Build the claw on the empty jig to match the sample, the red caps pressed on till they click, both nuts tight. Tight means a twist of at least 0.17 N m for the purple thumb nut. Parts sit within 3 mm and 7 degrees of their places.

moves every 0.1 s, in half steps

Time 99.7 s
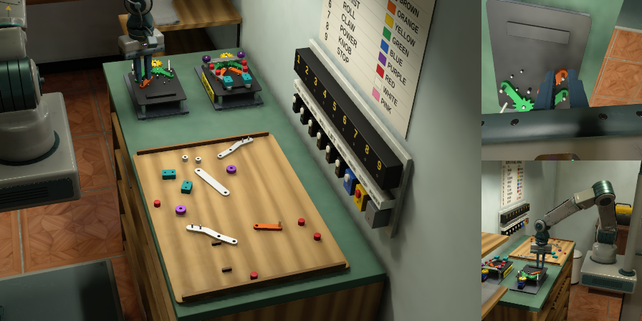C537 R443737655500600501415501447015e371629643

R559486419500488500500
R571490403500486500500e570480484
R575492394498484500504e579484485
R575496392498484500500e586488481
R577498393500484500500e591490476
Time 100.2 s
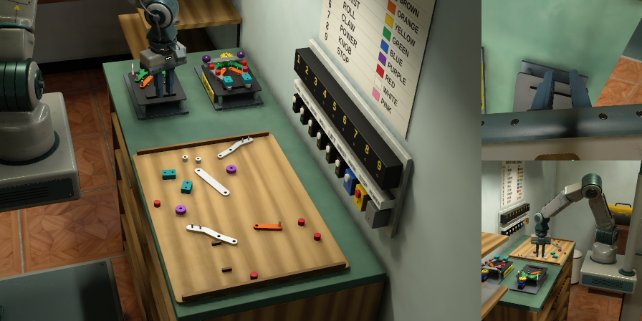C537 R461734630500600500422500437019e390623638

R577500393500484500500e593496474
R577500393500484498500e593502472
R577502392500484498500e594506470
R577502392498484498504e596510465
R577504393498484500500e595516461
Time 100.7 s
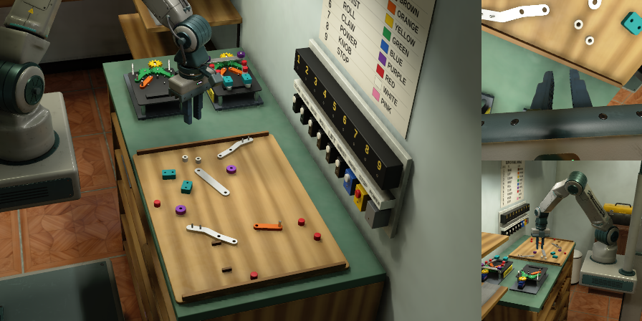C537 R481735602500600500433500426023e415624629

R577506393500484500500e594522458
R577506393500484500500e593526452
R577506392500484498500e591528448
R577508393500484498500e588532442
R577510393500484498503e585538439
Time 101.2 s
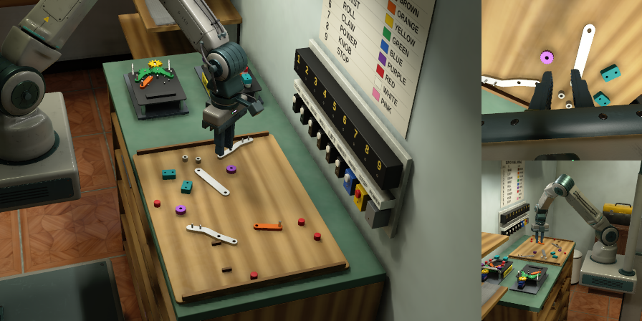C537 R501736573500600500444500417023e440631616

R577512393500482500500e582544433
R577514392500484498495e577548428
R577516392500484498500
R574518398500484498500
R569522405500486498500
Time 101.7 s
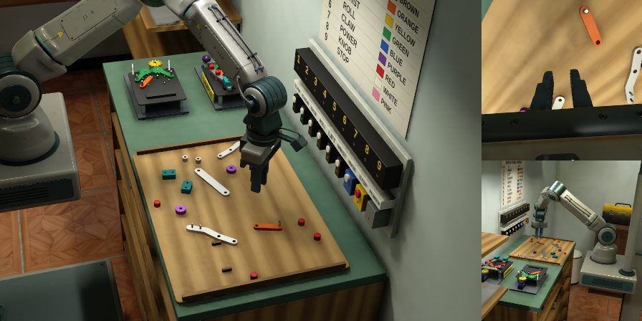C537 R520740545500600500458500409021e459644596

R559526419500488498500
R544528440500490498500
R528528465e526540471
R512526486
R504520497498500500500
